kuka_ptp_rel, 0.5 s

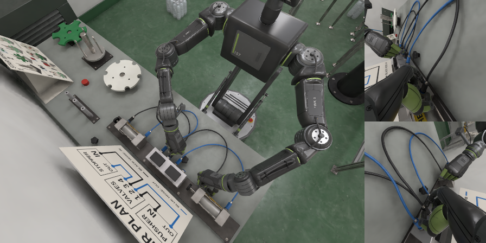R joints 82 12 -79 62 81 -60 -54, 638 3 58, 45 -19 -88, 0 98 -21, 3, tips 19 33 107, 19 58 108, 6 45 62, -11 44 56, -22 42 51. L joints 83 38 -88 60 115 -52 -103, 668 217 35, 59 3 -81, 16 98 16, 16, tips 19 -25 105, 17 -69 108, 7 -44 68, -10 -42 59, -22 -41 53. Torso joints 337. Base. Camera 748 201 885, -28 -28 -92, -66 75 -3

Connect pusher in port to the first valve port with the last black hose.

R: PTP_REL {A1 0.01, A2 -0.10, A3 -0.03, A4 0.01, A5 -0.08, A6 0.02, A7 0.13}
R: GRIP(0.0)
L: PTP_REL {A1 1.10, A2 1.45, A3 -0.02, A4 2.69, A5 -0.76, A6 -0.39, A7 2.01}
L: GRIP(14.7)
L: SET_thumb({thumb_x -1.0, thumb_y -1.5, thumb_z 0.5})
L: SET_middle({middle_x 0.0, middle_y -0.5, middle_z 3.3})
L: SET_ring({ring_x 0.1, ring_y -0.6, ring_z 1.9})
L: SET_little({little_x 0.7, little_y 0.5, little_z 3.5})
